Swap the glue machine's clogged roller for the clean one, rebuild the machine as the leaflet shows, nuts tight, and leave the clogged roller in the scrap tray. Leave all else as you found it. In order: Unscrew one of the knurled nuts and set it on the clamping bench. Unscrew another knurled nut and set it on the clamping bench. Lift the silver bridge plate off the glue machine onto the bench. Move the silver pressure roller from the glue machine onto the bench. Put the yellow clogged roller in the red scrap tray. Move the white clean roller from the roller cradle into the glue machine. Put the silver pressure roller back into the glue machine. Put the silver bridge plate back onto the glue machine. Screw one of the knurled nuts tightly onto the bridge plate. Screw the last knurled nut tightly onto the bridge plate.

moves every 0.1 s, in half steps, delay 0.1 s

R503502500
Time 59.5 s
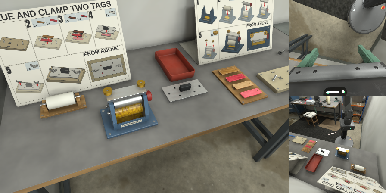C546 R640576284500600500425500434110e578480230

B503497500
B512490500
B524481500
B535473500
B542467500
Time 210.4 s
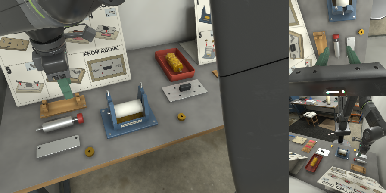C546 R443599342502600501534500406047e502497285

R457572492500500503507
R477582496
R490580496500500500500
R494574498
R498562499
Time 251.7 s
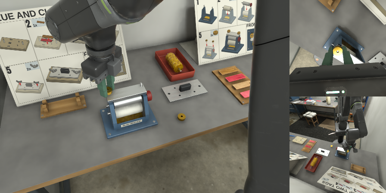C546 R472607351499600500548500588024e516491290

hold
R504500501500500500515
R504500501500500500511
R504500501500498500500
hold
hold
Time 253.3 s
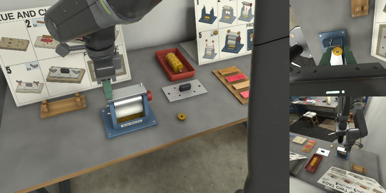C546 R472606351500600500454500589035e516491290

R503500500499396502500
R504500498499394502500
R506502500502394501500
R504500501502396501500
R503500500500396500500
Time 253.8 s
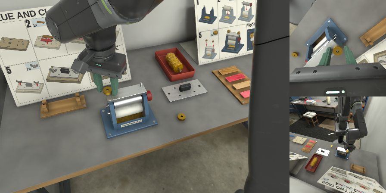C546 R472607351499600500401499511035e516491290

R503500500500394500500
R503500500500394500500
R503500500500396500500
R503500500501396498500
R503500500502396501500
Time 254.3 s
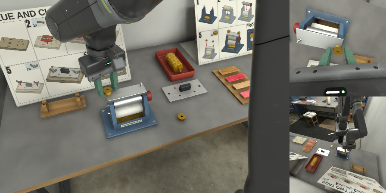C546 R472607351500600500436500423035e516491290

R503500500500394500500
R504500501500394500500
R503500500500396500500
R503500500502396501500
R503500500502394501500
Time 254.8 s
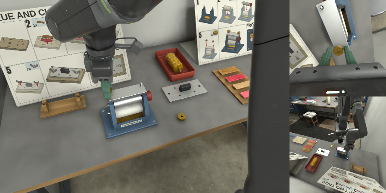C546 R472607351500600500528500404035e516491290

R503500500500394500500
R503500500500396500500
R503502500500396500500
R504500498502396501500
R503500500502404501500
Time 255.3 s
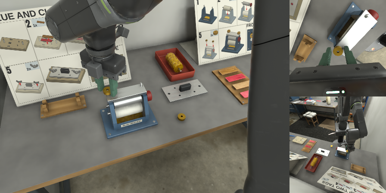C546 R472607351499600500595501470035e516491290

R503500500500420500500
R503500500500446500500
R503500500500474500500
hold
hold
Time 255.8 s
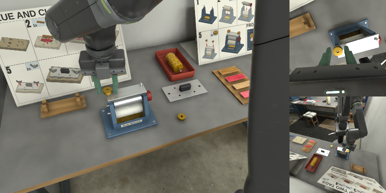C546 R472607351500600500599500513035e516491290

R503500500502502501465
hold
R503500500500500500500
hold
hold
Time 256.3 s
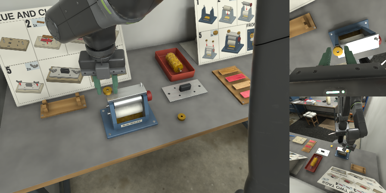C546 R472607351500600500599500512025e516491290

hold
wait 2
R503500500500514500500
R503502500500530500500
R503502500500546500500
R503502500500560500500
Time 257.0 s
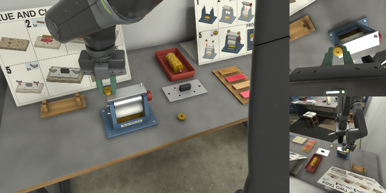C546 R472607351500600500600500497025e516491290

R503502500500580500500
R503502500499596502500
R501502498499604502500
R500502500500606500500
R500502500500606500500
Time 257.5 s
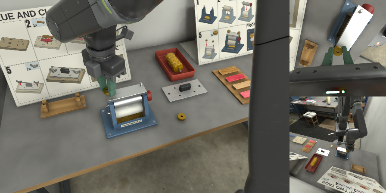C546 R472607351500600500565500424025e516491290

R500502500500604500500
R502502501500604500500
R502502501500604503500
R500502503500606503500
R500502503500606500500
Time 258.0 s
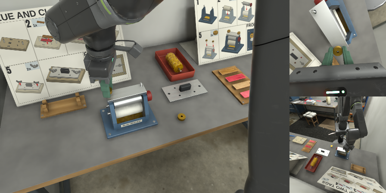C546 R472607351500600500473500404024e516491290

R502502501500604500500
R502502501502604501500
R502502501502606501500
R503500503500606500500
R503500503500604500500
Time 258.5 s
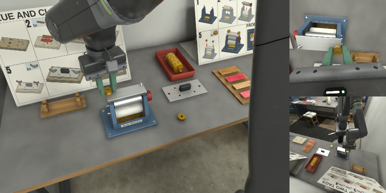C546 R472607351500600500405500469024e516491290

R503500503500604500500
R503500503500606500500
R503500503500606500500
R502500501500604500500
R502500501500604500500
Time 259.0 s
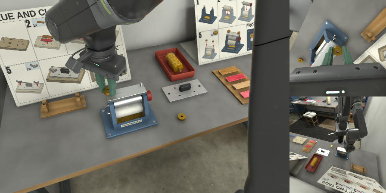C546 R472607351500600500421500562024e516491290

R502500501500606500500
R503500503500606500500
R503500503500604500500
R503500500500602500500
R503500500500588500500
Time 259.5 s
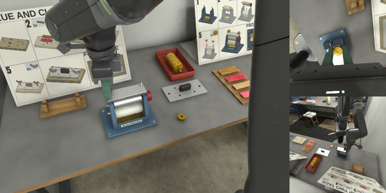C546 R472607351500600500508500600024e516491290

R503500500500570500500
R503500500500540500500
hold
hold
R503500500500500500514
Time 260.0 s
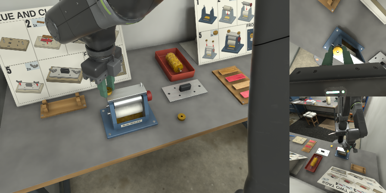C546 R472607351500600500548500588024e516491290

R503500500500500500511
hold
hold
hold
hold
R504500501500498500500
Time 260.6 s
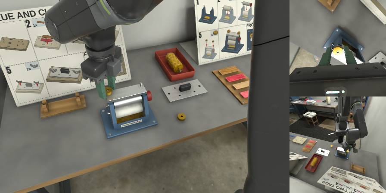C546 R472607351500600500548500588035e516491290

R504500501500486500500
R503500500500472500500
R503500500502456501500
R503500500500440503500
R503500500500420500500
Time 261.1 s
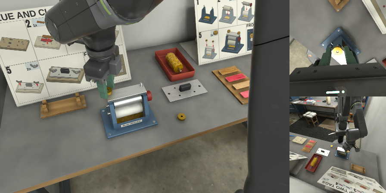C546 R472607351499600500517500598035e516491290

R503500500500404500500
R503500500500398500500
R503500500500396500500
R503500500500396500500
R503500500500396500500
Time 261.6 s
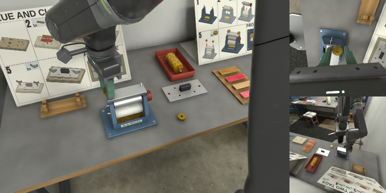C546 R472607351500600500431500572035e516491290

R503500500500396500500
R503500500500396500500
R503500500500396500500
R503500500500398500500
R503500500500398500500
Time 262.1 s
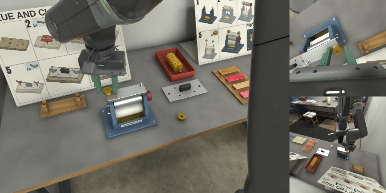C546 R472607351500600500401500484035e516491290

R504502501500396500500
R504500501502396501500
R503500500502396501500
R504500498500396500500
R503500500500396500500
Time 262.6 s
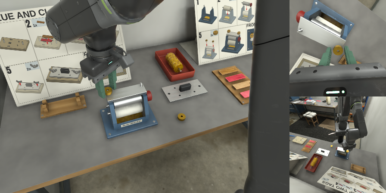C546 R472607351500600500458500409035e516491290

R503500500500396500500
R503500500500396500500
R503500500500396500500
R503500500502396501500
R503500500502396501500
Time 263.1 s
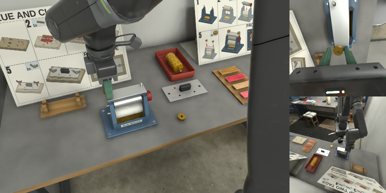C546 R472607351500600500551500414035e516491290

R503500500500398500500
R503500500501398498500
R503500500502396501500
R504500498502396501500
R504500498500400500500
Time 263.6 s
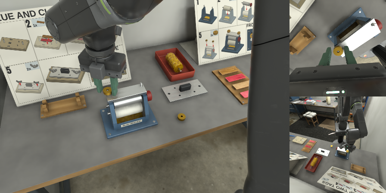C546 R472607351499600500600501494035e516491290

R503500500500412500500
R502500501500430500500
R503500500500460500500
hold
hold
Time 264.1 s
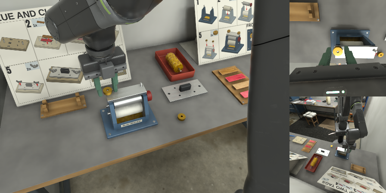C546 R472607351500600500590500544035e516491290

R503500500500500500465
hold
hold
hold
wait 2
R503502500502514501500
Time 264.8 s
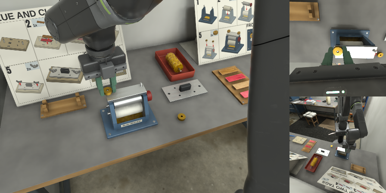C546 R472607351500600500590500544025e516491290

R503502500502530501500
R503502500499546502500
R503502500499562502500
R503502500500580500500
R503502500500596500500
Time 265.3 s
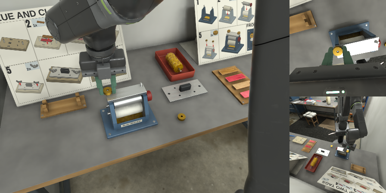C546 R472607351500600501600500505025e516491290

R503502500499602502500
R503502500499604502500
R503502500499604502500
R503502500499604502500
R500502500500604500500
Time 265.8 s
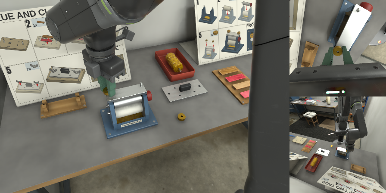C546 R472607351500600500562500421024e516491290

R500502500500604500500
R502502501500604500500
R502502501499604502500
R502502501500604503500
R502502501500604500500
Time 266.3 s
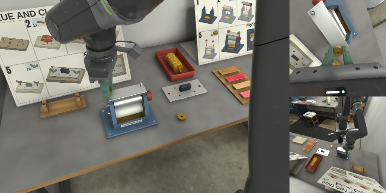C546 R472607351500600500470500405024e516491290

R500502503500604500500
R500502503502604501500
R500502503502604501500
R502502504502604501500
R502502504502604501500
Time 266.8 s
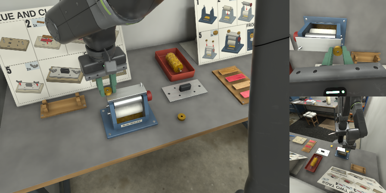C546 R472607351500600500404500471024e516491290

R502500504502604501500
R502500504502604501500
R503500503500604500500
R503500503500602500500
R503500503500602500500
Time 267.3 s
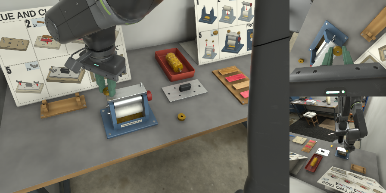C546 R472607351500600499422500563024e516491290

R503500503500604500500
R503500503500604500500
R503500503500604500500
R504500501500602500500
R504500501500588500500
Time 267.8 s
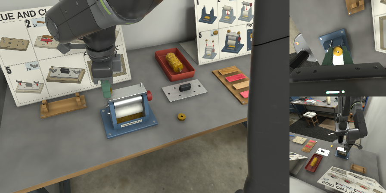C546 R472607351499600500508500600024e516491290

R504500501500568500500
R504500501500540500500
hold
hold
hold
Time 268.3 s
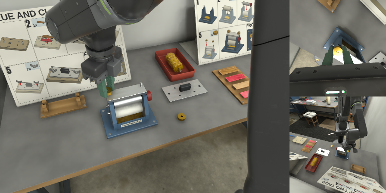C546 R472607351499600500548500588024e516491290

R504500501500500500515
R504500501500500500511
hold
R503500500500498500500
R501500498500492500500
R503500500500480500500
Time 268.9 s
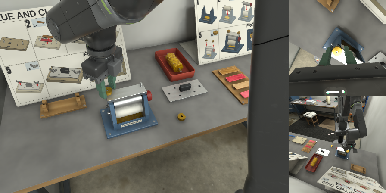C546 R472607351499600500548500588035e516491290

R503500500500462500500
R503500500500446500500
R503500500500430500500
R503500500500412500500
R503500500500400500500
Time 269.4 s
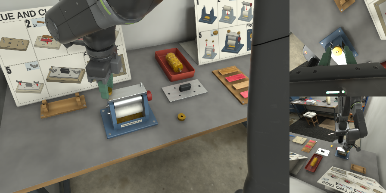C546 R472607351500600500501500600035e516491290

R504500498500394500500
R504500498500394500500
R503500500500396500500
R503502500500396500500
R503502500500394500500
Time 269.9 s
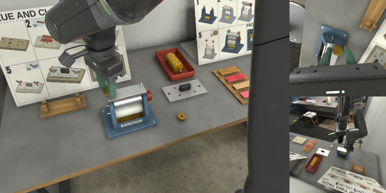C546 R472607351500600500418500557035e516491290

R503500500500394500500
R503500500500396500500
R503500500500396500500
R503500500500394500500
R504500501500394500500
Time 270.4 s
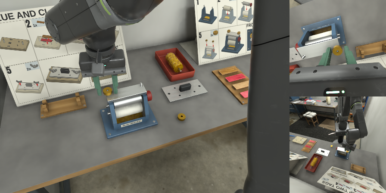C546 R472607351500600500407500463035e516491290

R504500501500396500500
R503500500500396500500
R503500500500394500500
R503500500500394500500
R503500500500396500500
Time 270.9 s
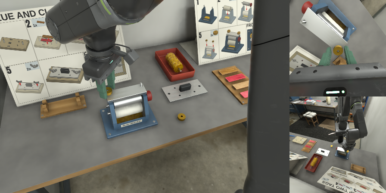C546 R472607351500600500480500402035e516491290

R503500500500396500500
R503500500500394500500
R503500500502394501500
R503500500502396501500
R504500498500396500500
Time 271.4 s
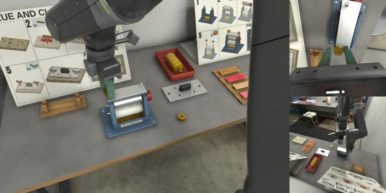C546 R472607351500600500571501429035e516491290

R503500500500394500500
R503500500500404500500
R503500500500420500500
R503500500502446501500
R503500500502476501500
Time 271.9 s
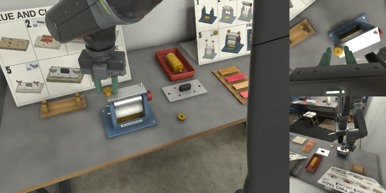C546 R472607351500600500600500506035e516491290

R504500498500494500500
hold
R503500500500500500465
hold
hold
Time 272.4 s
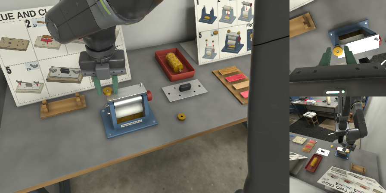C546 R472607351500600500599500513033e516491290

hold
hold
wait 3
R503500500499514502500
R503500500499530502500
R503502500500546500500
